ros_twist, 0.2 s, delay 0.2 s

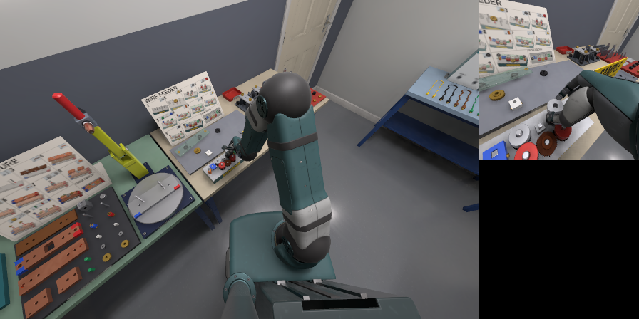R 525 218 106, 13 52 -85, 97 -24 0, 18, tips 15 24 124, 15 69 125, 7 45 63. Base. Head -2 57. Camera 10 171 804, 54 -1 -84, -3 -100 0

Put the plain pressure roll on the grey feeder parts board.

twist: {linear: {x: 0.126, y: 0.115, z: 0.001}, angular: {x: 0.00, y: 0.00, z: 0.12}}
gripper: {position: 0.003}
thumb: {thumb_x: 0.000, thumb_y: 0.000, thumb_z: 0.000}
index: {index_x: 0.000, index_y: 0.000, index_z: 0.000}
middle: {middle_x: 0.000, middle_y: 0.000, middle_z: 0.000}
cmd_vel: {linear: {x: 0.000, y: 0.000}, angular: {z: 0.00}}
head: {pan: 0.00, tilt: 0.00}
